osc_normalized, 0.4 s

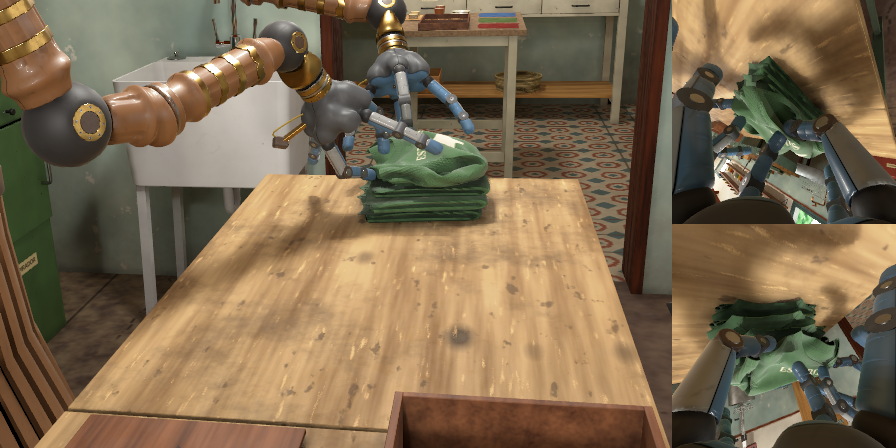R 611 266 93, 51 36 -78, 40 70 59, 41, tips 0 -29 178, 145 0 159, 0 31 179, -146 0 157. L 675 374 110, 13 -64 -76, 1 76 -65, 0, tips 0 12 176, 116 0 177, 0 -7 173, -115 0 177. Camera 611 -1205 500, -5 94 -34, 100 4 -3

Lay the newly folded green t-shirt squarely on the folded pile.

[0.037, 0.036, -0.021, 0.000, 0.000, 0.000, 0.67, 0.000, 0.043, 0.001, 0.000, 0.000, 0.000, 0.000, -0.038, 0.003, 0.000, 0.000, 0.000, 0.000, 0.000, 0.000, 0.000, 0.000, 0.000, 1.00, 0.000, 0.000, 0.000, 0.000, 0.000, 0.000, 0.000, 0.000, 0.000, 0.000, 0.000, 0.000]
